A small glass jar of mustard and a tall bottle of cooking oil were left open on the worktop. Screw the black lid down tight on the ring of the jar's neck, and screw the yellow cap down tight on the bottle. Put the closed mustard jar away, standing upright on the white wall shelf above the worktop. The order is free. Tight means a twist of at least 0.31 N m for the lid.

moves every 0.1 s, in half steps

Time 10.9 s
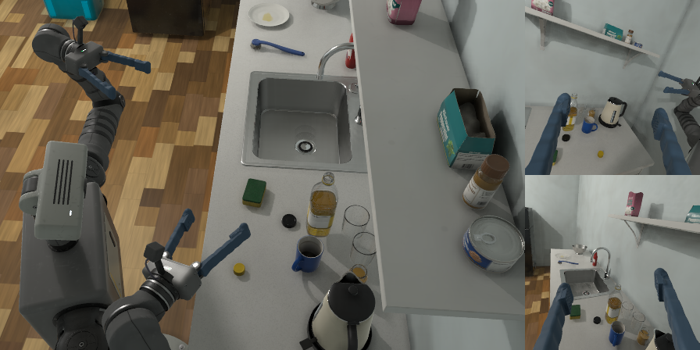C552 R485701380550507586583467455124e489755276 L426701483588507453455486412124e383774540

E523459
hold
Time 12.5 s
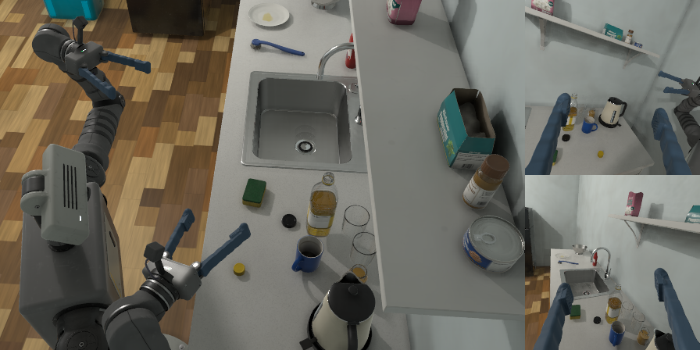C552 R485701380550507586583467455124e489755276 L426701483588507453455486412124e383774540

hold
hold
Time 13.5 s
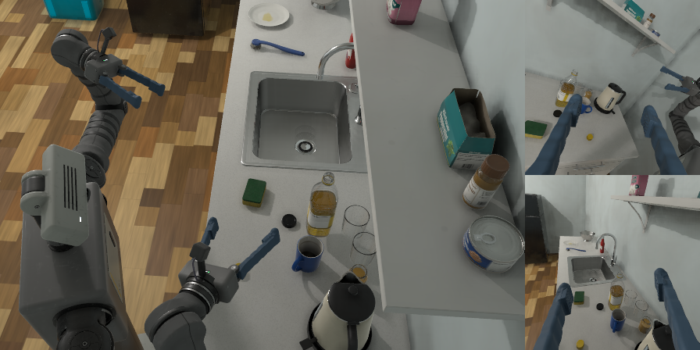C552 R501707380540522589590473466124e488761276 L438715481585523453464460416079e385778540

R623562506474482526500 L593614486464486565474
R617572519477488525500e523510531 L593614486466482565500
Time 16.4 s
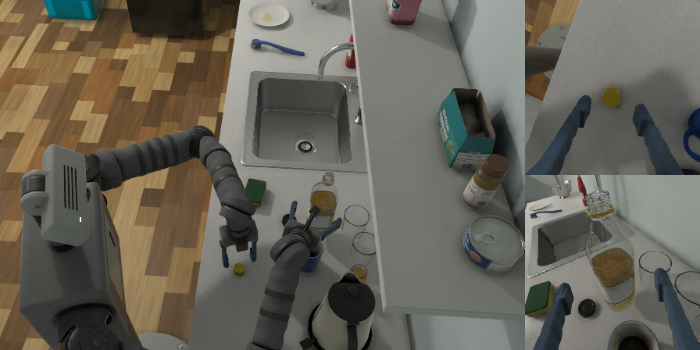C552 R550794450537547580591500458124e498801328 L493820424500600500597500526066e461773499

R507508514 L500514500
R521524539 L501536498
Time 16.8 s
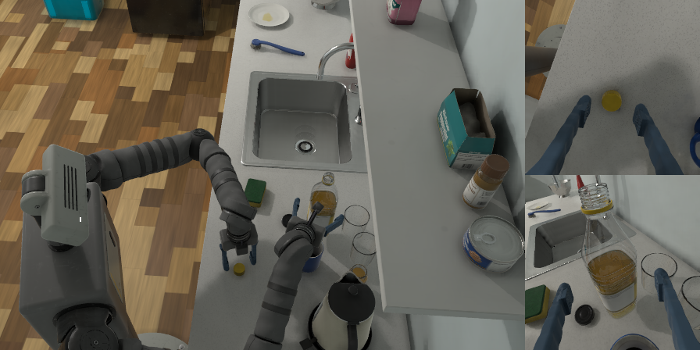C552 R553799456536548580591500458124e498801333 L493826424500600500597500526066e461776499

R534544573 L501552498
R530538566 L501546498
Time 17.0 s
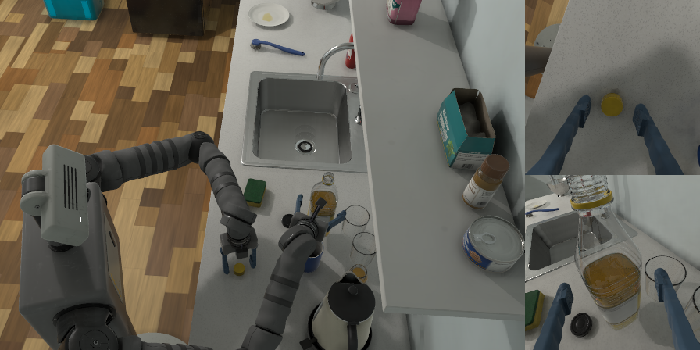C552 R556801461536548580591500459124e498802339 L493830424500600500597500526066e460779499

R522530549501502498460 L500536500500500500460
R513516528501502498460 L500522500500500500460
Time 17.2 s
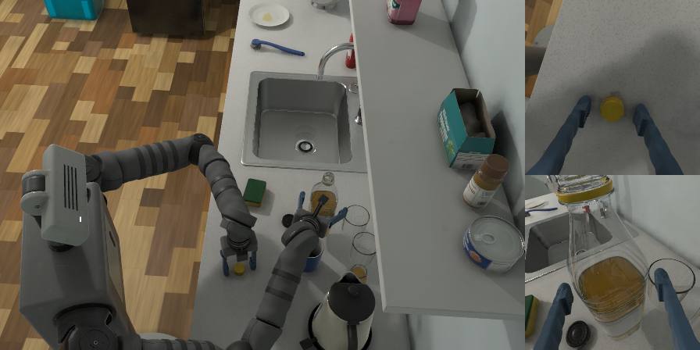C552 R558805467537547580591500458124e497802344 L493834424500600500597500526066e460781499

R505506512500502500460 L500508500500500500460
hold
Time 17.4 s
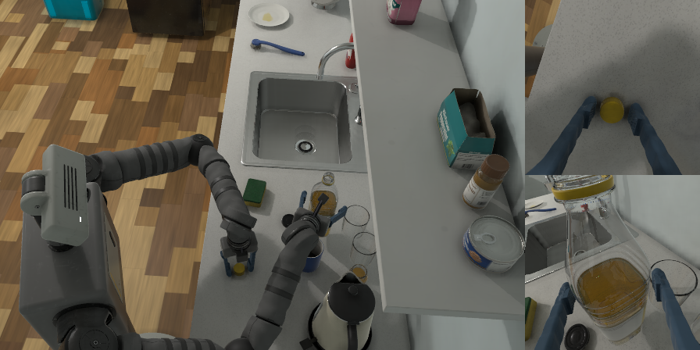C552 R558805467537547580591500458106e497802345 L493834424500600500597500526038e459782499

R500500500500500500460 L500500500500500500460
R500500500500500500460 L500500500500500500490
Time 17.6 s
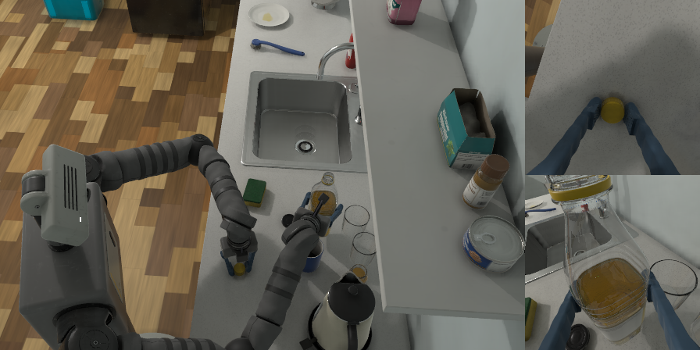C552 R559805467537547580591500458088e497802346 L493834424500600500597500526035e459782499

R500502500500500500490 L500500500500500500490
R500502500500500500490 L500500500500500500490
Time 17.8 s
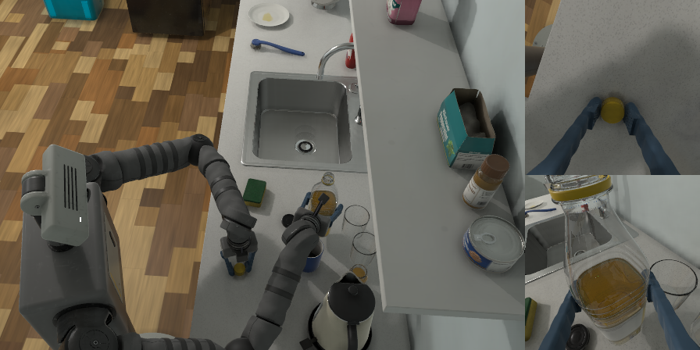C552 R559805467537547580591500458088e497802346 L493834424500600500597500526035e459782499

R500502500500500500490 L500482500500498500500
L501452502500496500500
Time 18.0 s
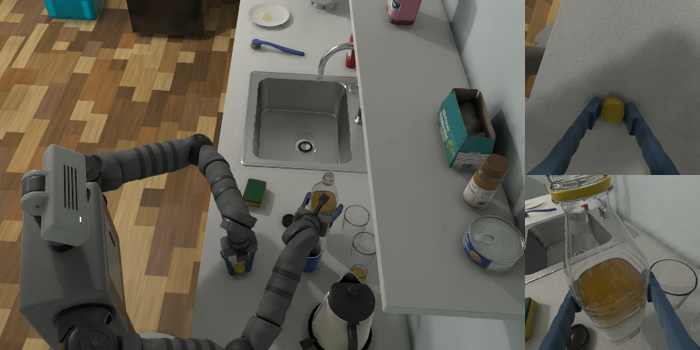C552 R559805467537547580591500458088e497802346 L493833424500600500596500526035e459782499

L507414506500490500500
L515386514500480500500
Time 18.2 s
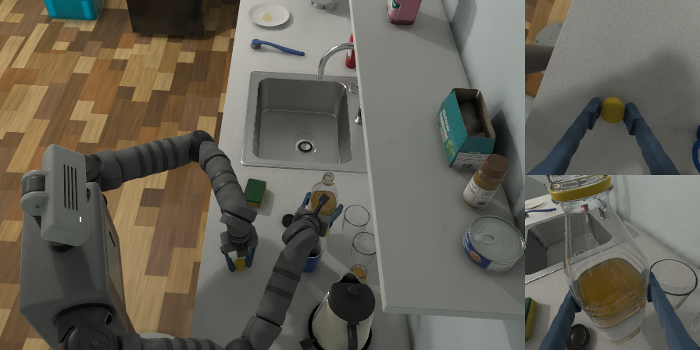C552 R559805467537547580591500458088e497802346 L494828424500600500596500528035e460778499

L521372522500470500500
L526364528499462502500e506402508
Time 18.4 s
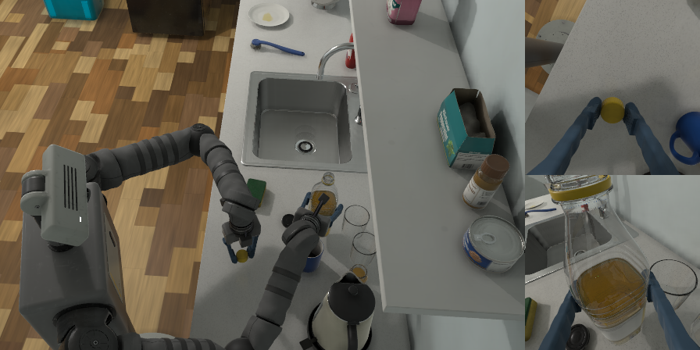C552 R559805467537547580591500458088e497802346 L495817426501600500594499535035e461771499

R494490498501498498500 L528364528499460502500e502396507
R485468494501494498500 L530362529500458500500
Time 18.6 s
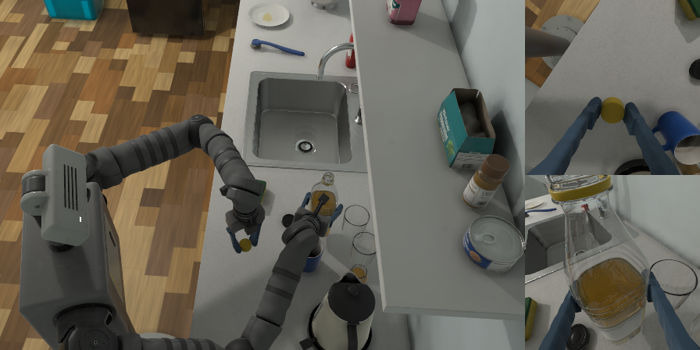C552 R558805467537547580591500458088e497802345 L498803429500600500587500549035e462763500

R459454485500484500500 L528362528500458500500
R425444471502470501500 L528360528500456500500
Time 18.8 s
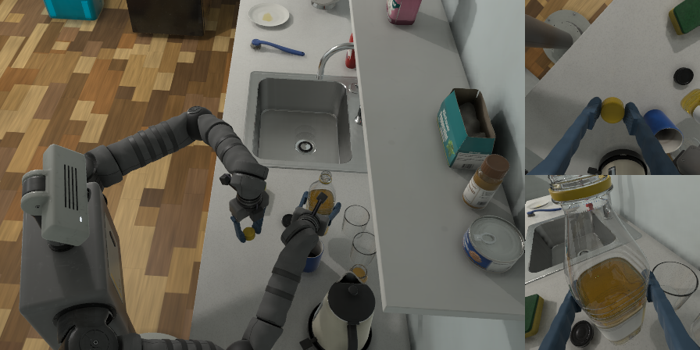C552 R555801466533547582593500462088e498801344 L501791431500600500580500559035e461754500

R391454458500458500500 L529362531500456500500
R373462449501450498500e501504426 L529362531502456501500
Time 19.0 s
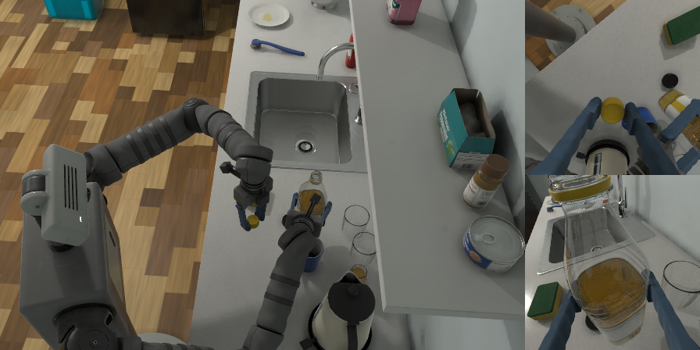C552 R546798462523547585596500474088e499800338 L503780434500600499572501569035e461746500

R365476447501446498500 L529364531502456501500e480386482
R367496450502446501500 L531364531502454501500
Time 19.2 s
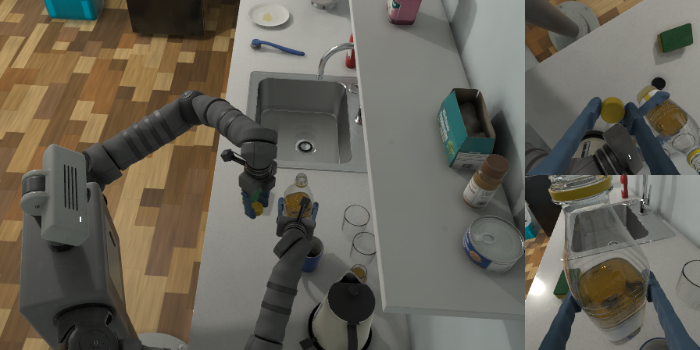C552 R537797459513547587599499485088e499801332 L505771436500600500565500576035e459737498

R387518457502454501500 L543386541501450498500
R420530468502466501500 L564426555501442498500
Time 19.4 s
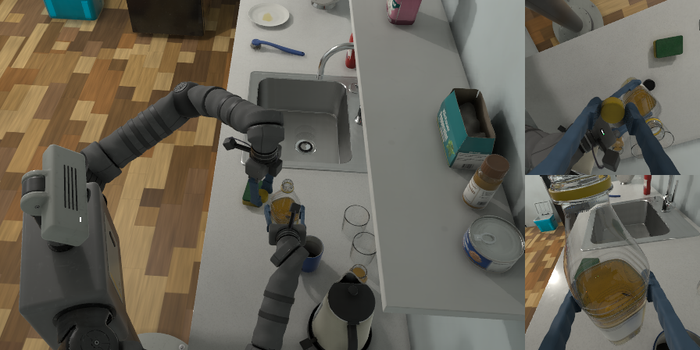C552 R525799454498547588600500502088e497802327 L509758440499600500550500586035e457727496

R451536481500480500500 L572478563501444498500
R475536491500488500500 L569522558500454500500
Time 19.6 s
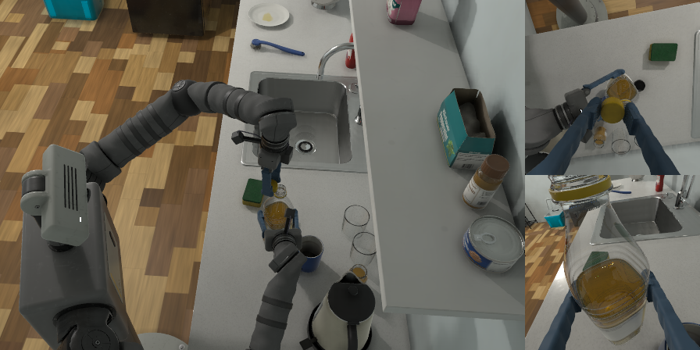C552 R521802453493547588600500507088e496805325 L516756445499600499535501594035e457724494

R489530495 L547538540501472498500
L525532521502486499500
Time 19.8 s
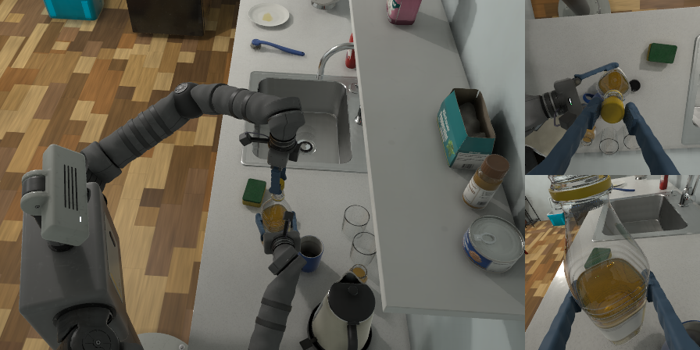C552 R520804453492547588600500509088e495806324 L519759448499600499528501596035e458727495

hold
hold
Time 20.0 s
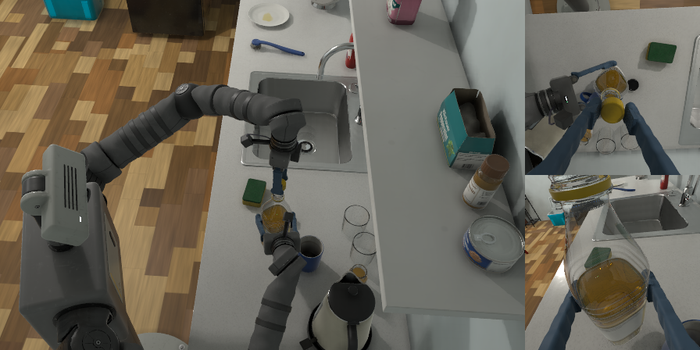C552 R520805453492547588600500509088e495806324 L520761449500600500526500597035e458728495

hold
L499516498
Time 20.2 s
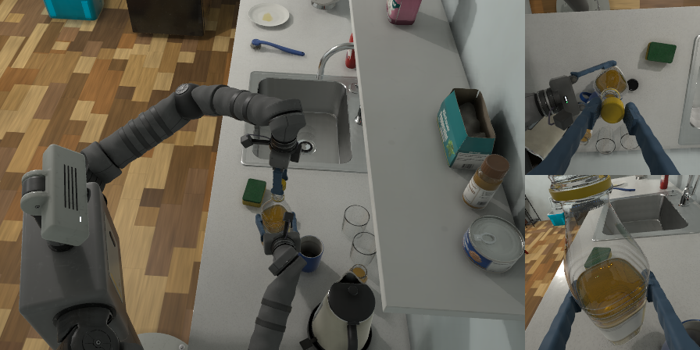C552 R520805453492547588600500509088e495806324 L520761449500600500526500597035e458728495

L497532495
L497538495
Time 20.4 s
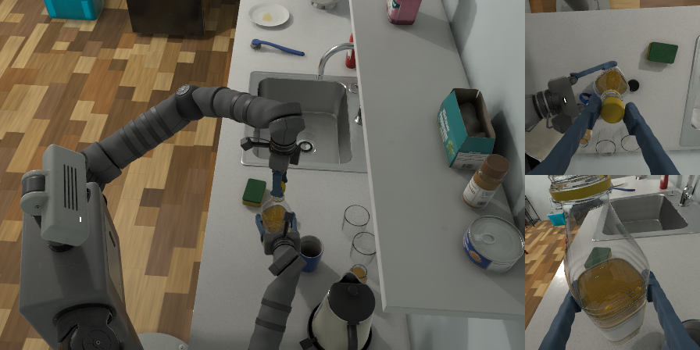C552 R520805453492547588600500509088e495806324 L520764449500600501526499597035e459729495

R500500500 L499532496
L501518498
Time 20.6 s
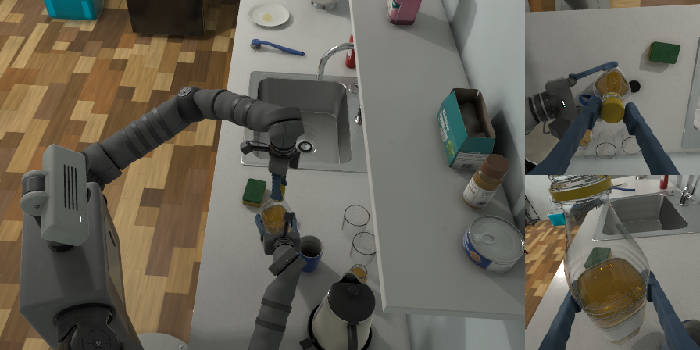C552 R520805453492547588600500509088e495806324 L520767448500600501526499597035e459732496

hold
hold
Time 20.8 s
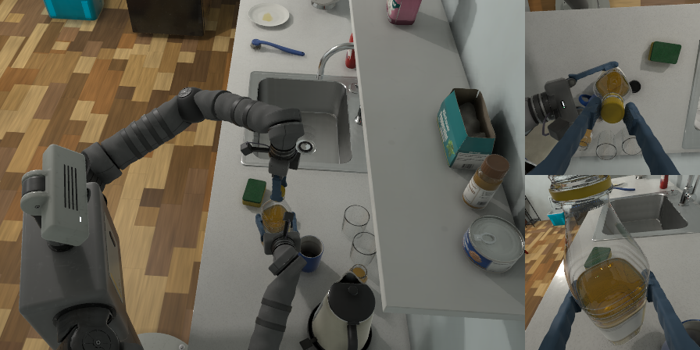C552 R520805453492547588600500509088e495806324 L520767448500600501526500597035e459732496

hold
L500510500
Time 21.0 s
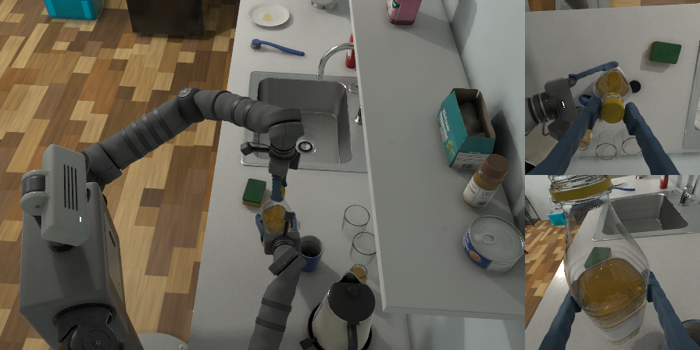C552 R520805453492547588600500509088e495806324 L520767448500600500526500597035e459732496

L500516500500506500500
L500518500500544500500
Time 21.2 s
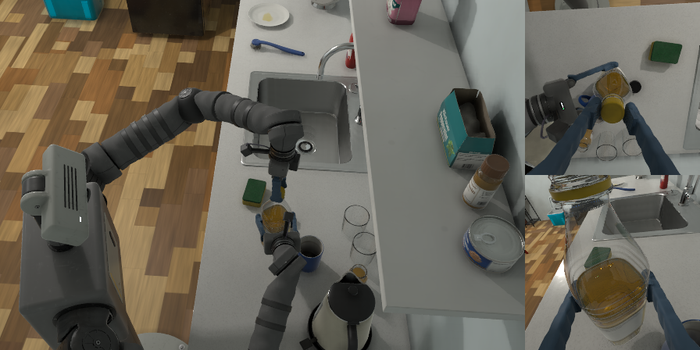C552 R520805453492547588600500509088e495806324 L520769448500600500528500596035e459733497

L500510500500586500500
L499506498498618499500
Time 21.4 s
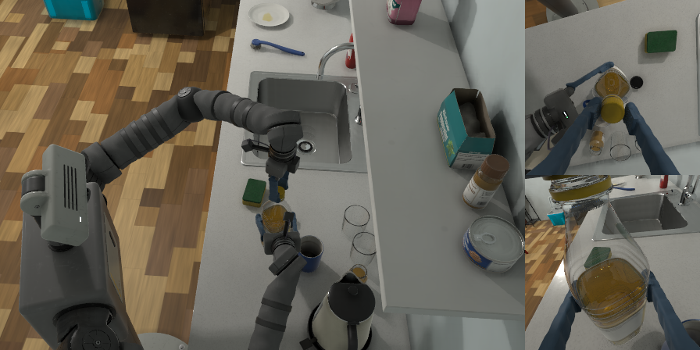C552 R520805453492547588600500509088e495806324 L520769448500600501552499585035e459733497

R500500500500500500500 L501506498499632502500
L499506498499636502500
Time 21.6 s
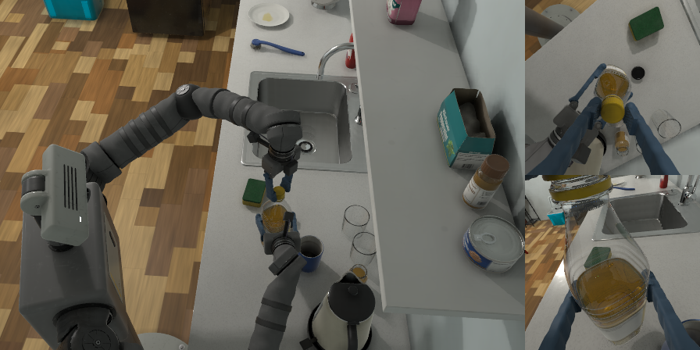C552 R520805453492547588600500509088e495806324 L520769449501600500574499567035e458731498

L499506498499636502500
L498506499500636500500
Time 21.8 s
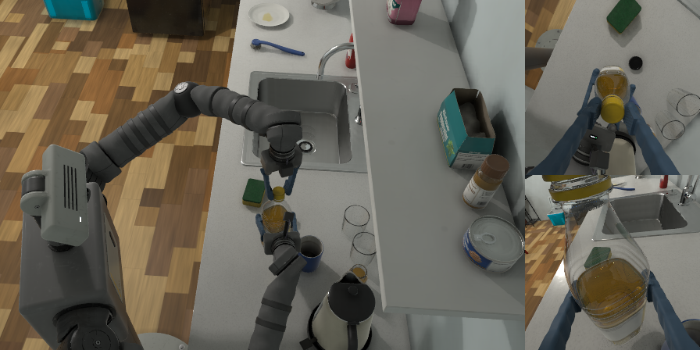C552 R520805453492547588600500509088e495806324 L520769448501600500597499525035e457729498

L498506499499636502500e494486500
L498506499499636502500
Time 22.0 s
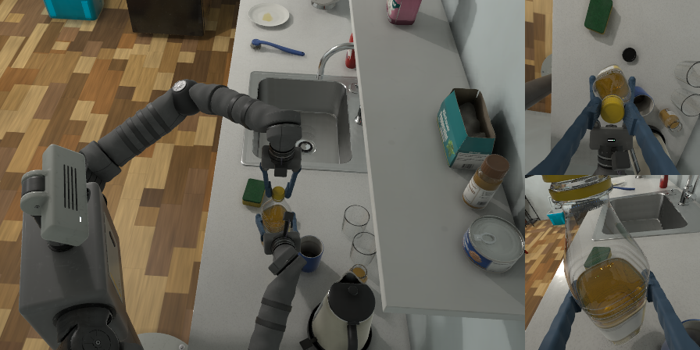C552 R520805453492547588600500509088e495806324 L520769448501600500599499486035e456727498

L501506498502636501500
L499506498502636501500
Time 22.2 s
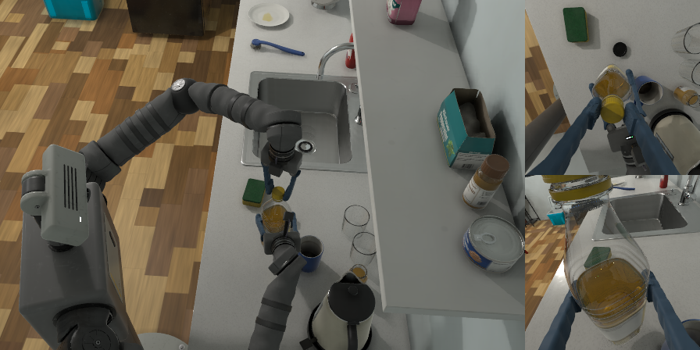C552 R520805453492547588600500509088e495806324 L520769448501600500586499449035e456726498

L499504498502636501500
R500500500 L500506500502636501500
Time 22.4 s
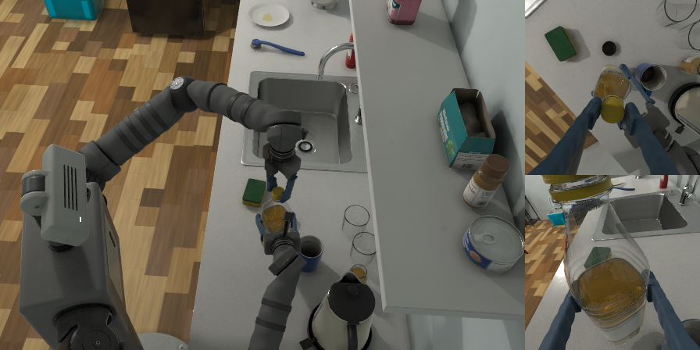C552 R520805453492547588600500509088e495806324 L520769448500600500560500420035e455724497

L500506500500636500500
L500506500500636500500
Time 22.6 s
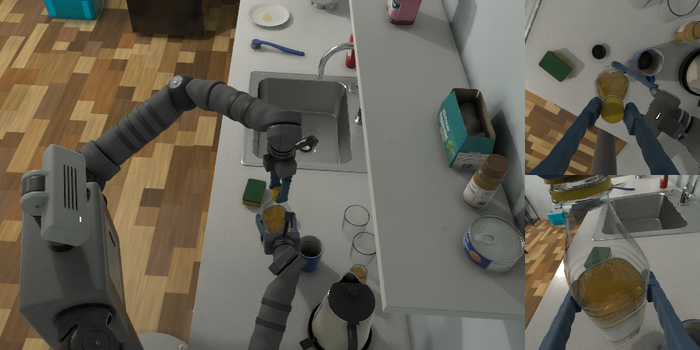C552 R520805453492547588600500509088e495806324 L520769448500600500525499403035e454722497

L500504500502636501500
L498504499502636501500
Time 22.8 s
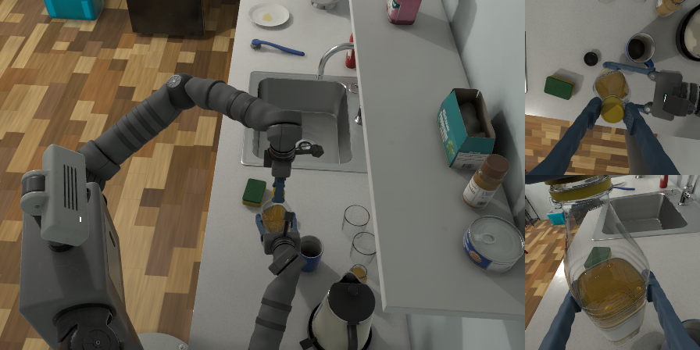C552 R520805453492547588600500509088e495806324 L520770448500600499496499400035e454721497

L500504500502636501500
L500504500500636500500e498494499
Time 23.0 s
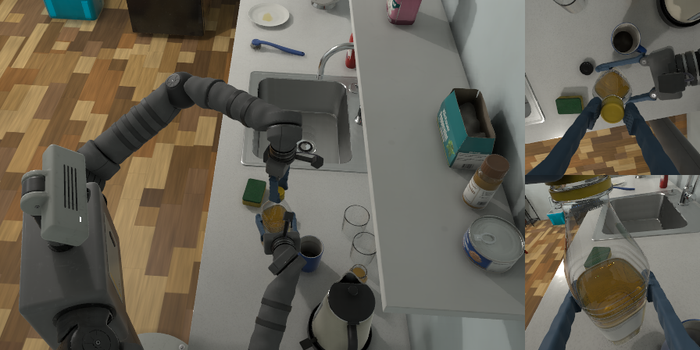C552 R520805453492547588600500509088e495806324 L520770448500600500458500409035e453719496

L500504500500636500500
L500504500500636500500
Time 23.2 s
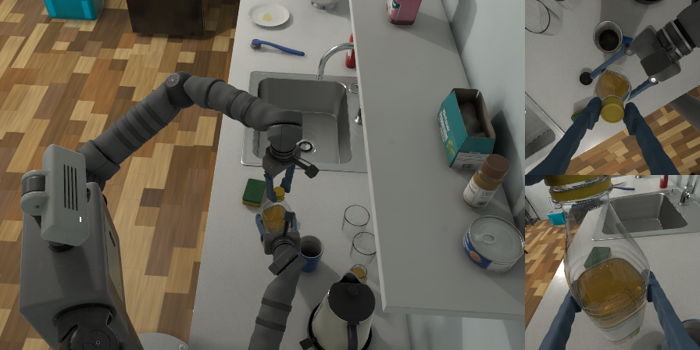C552 R520805453492547588600500509088e495806324 L520770448500600500426499433035e453719496

L498504499500636500500
L501504498501636498500
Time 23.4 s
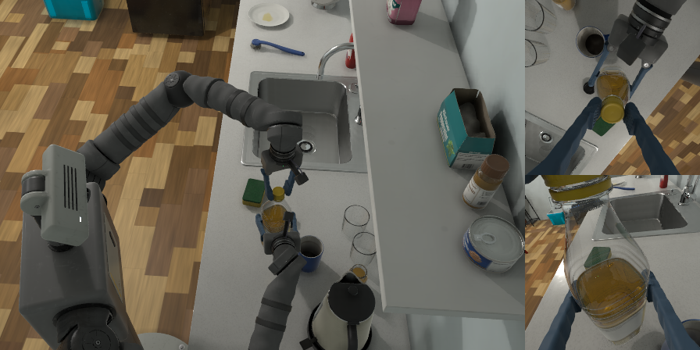C552 R520805453492547588600500509088e495806324 L520770448500600500406500466035e453718496

L501504498500632500500
L500504500500614500500
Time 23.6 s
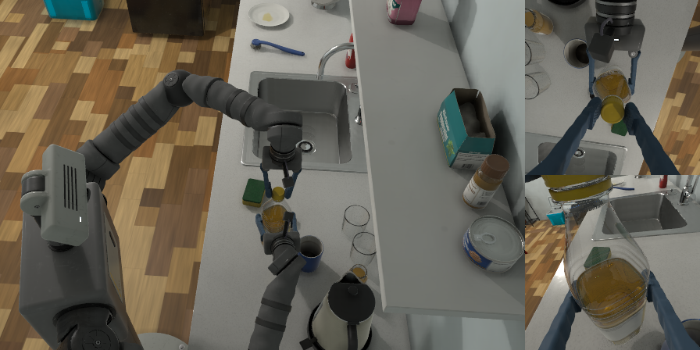C552 R520805453493547588600500508088e495806324 L520770448499600500401499512035e452717495

L500504500500590500500
L498504499501558498500
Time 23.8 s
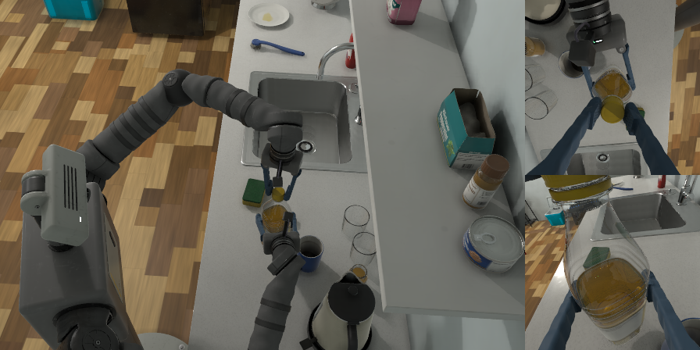C552 R520805453494547588600500507088e495806324 L520770448500600500406500535035e452716495

hold
hold
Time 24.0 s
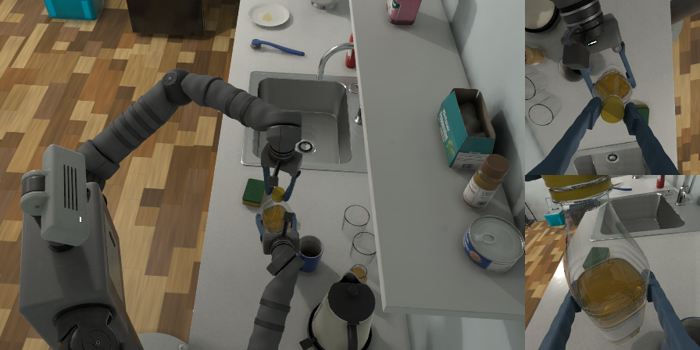C552 R520805452494547588600500507088e495806324 L520770448500600500409500541035e452716495

hold
hold
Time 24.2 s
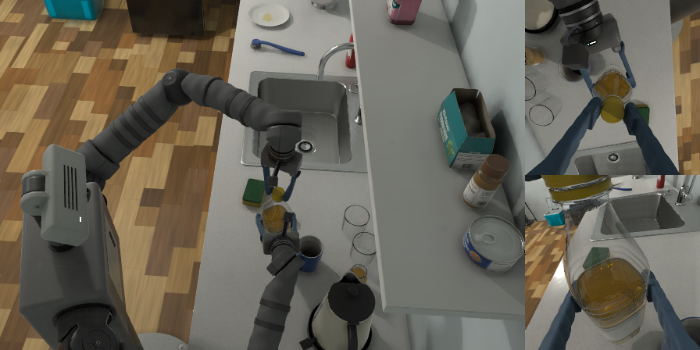C552 R520805452494547588600500507088e495806324 L520770448500600500409500542035e452716495

L500504500499506502531
hold
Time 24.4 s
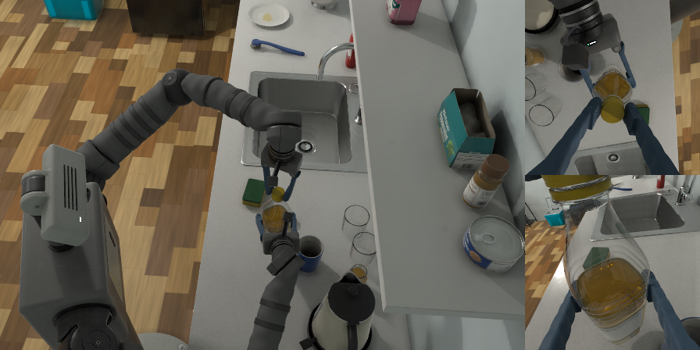C552 R520805453494547588600500507088e495806324 L520770448500600500409500542035e452716495

hold
hold
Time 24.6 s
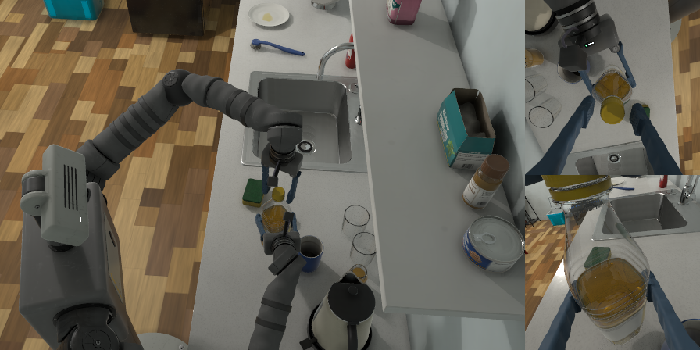C552 R520805453492547588600500509088e495806324 L520770448500600500410500543066e452716495

hold
hold
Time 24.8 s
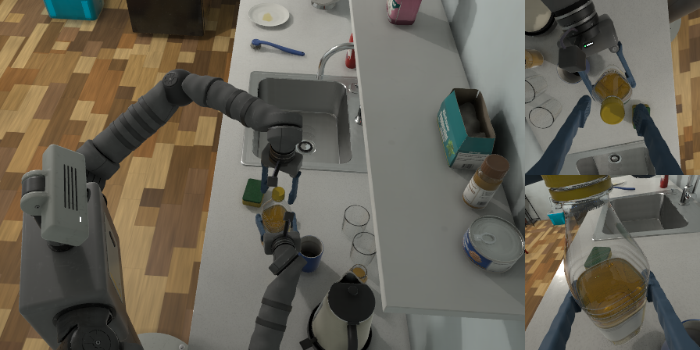C552 R520805453492547588600500509088e495806324 L520770448500600500410500544066e452716495

L500484500
L498456499
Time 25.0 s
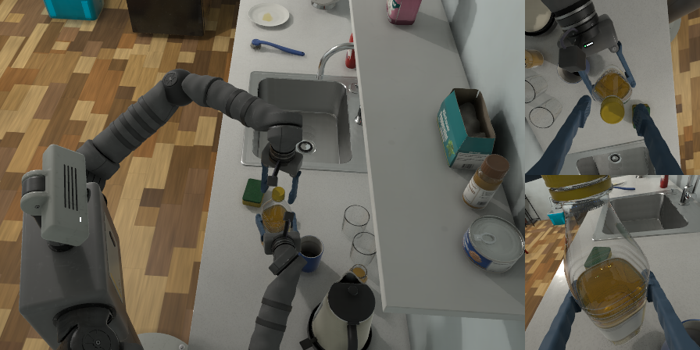C552 R520805453492547588600500509088e495806324 L520770448499600500410500544066e452716495

L492440508501484498500
L481446524501458498500
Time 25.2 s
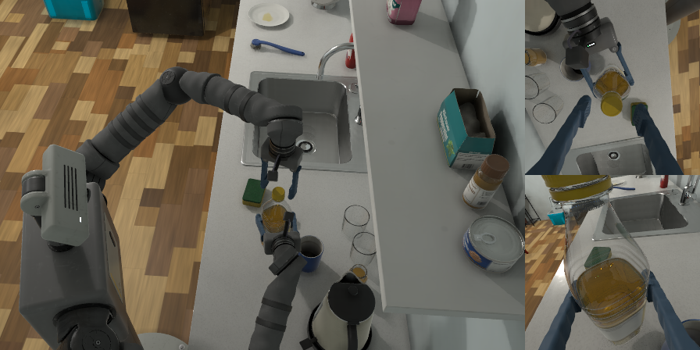C552 R520805453492547588600500509088e495806324 L519764449500600500408500540066e451713494

L468468543500430500500
L458492557500408500500
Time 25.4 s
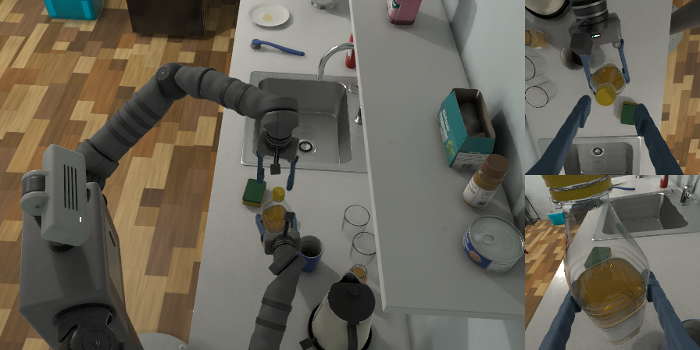C552 R520805453492547588600500509088e495806324 L517761453500600500402500520066e448711496

R502486501500502500500 L450506563499394502500
R507464504500506500500 L447514566500388500500
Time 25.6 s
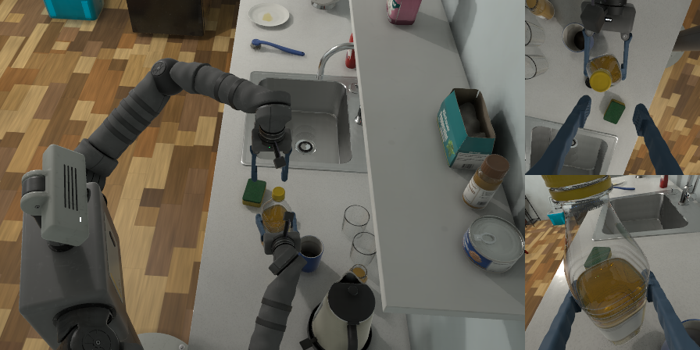C552 R520805453492547588600500509088e495806324 L512762458500600500401500488066e444712501

R526440511500516500500 L446514568500386500500e452528570
R550424524501530498500 L446514568500388500500
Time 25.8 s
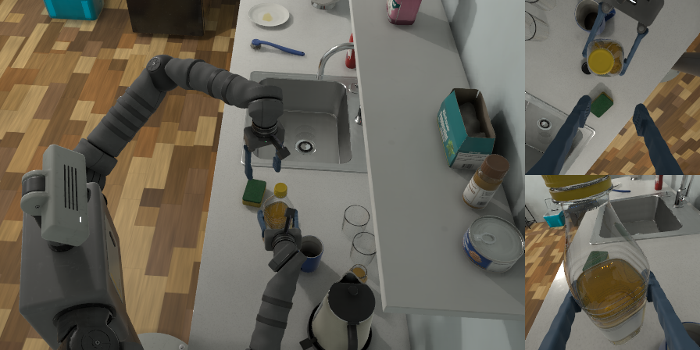C552 R522800454496548588600501504088e496804325 L508763464501600500410501457066e440714507

R576428533501544498500 L448516569499388502500
R592434541502552499500 L448516569499388502500
